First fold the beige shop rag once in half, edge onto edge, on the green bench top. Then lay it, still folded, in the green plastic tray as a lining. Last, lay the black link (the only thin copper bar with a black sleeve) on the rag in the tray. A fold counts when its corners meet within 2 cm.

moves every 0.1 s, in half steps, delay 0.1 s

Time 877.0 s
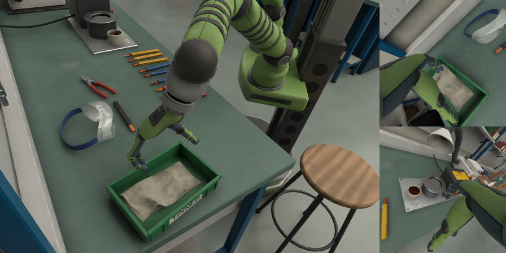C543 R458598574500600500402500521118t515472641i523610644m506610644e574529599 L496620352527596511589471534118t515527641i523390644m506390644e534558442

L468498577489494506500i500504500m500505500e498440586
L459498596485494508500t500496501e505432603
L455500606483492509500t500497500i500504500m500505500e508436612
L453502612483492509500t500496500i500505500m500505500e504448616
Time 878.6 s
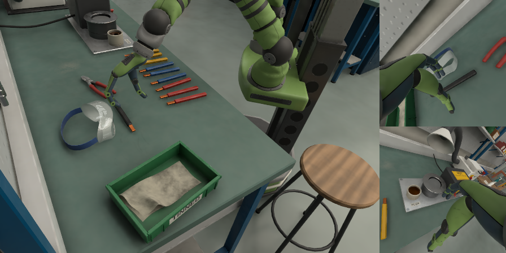C543 R458598574500600500402500521118t515472641i523610644m506610644e574529599 L461633420508599489584499554079t515507644i523413644m506413644e533542509

L502498504501500501500t500498500
Lt500497501
Lt500497501i500503500m500502500
L501504501t500503499i500495500m500496500
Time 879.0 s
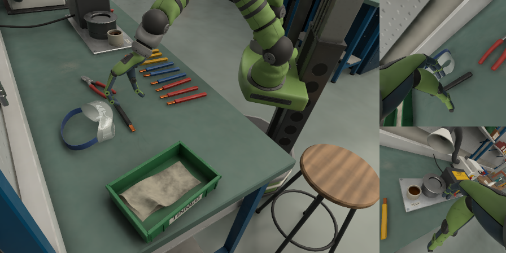C543 R458598574500600500402500521118t515472641i523610644m506610644e574529599 L460634422507599488584500555076t515505644i523414644m506414644e532543510

L501520501
L501534501499502501500i500495500
L503540500t500505499i500496500m500496500
L503540500499502501500m500496500
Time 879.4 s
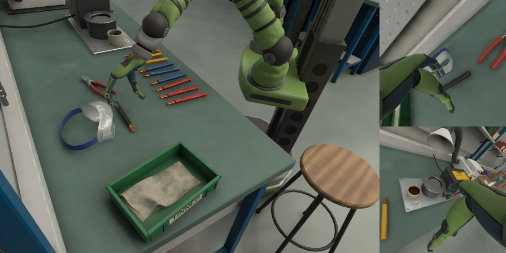C543 R458598574500600500402500521118t515472641i523610644m506610644e574529599 L460637422507599488584500554082t515507643i523410644m506410644e532543509

L503538500m500497500
L503534500
L501530501e495498476
L503526503t500499501e496498477
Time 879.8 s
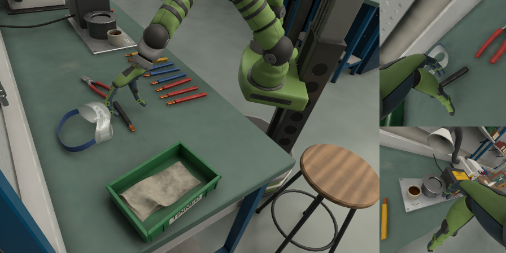C543 R458598574500600500402500521118t515472641i523610644m506610644e574529599 L460645422507599488584501553089t515511643i523407644m506407644e531543505

L504516501t500495502i500502500m500502500
L503506503501500499500t500492503i500505500m500503500
Lt500489503i500507500m500504500
Lt500491502i500508500
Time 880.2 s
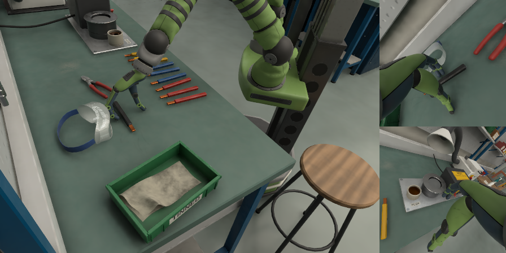C543 R458598574500600500402500521118t515472641i523610644m506610644e574528599 L460648422506599488584501554084t515507644i523408644m506409644e531543502

L506502503t501493501m500502499
L506502503503502497500t501494501i500505500m500502499
Lt501492501i500508499m500506499
L506502503501500496500t500492501i500509499m500506500
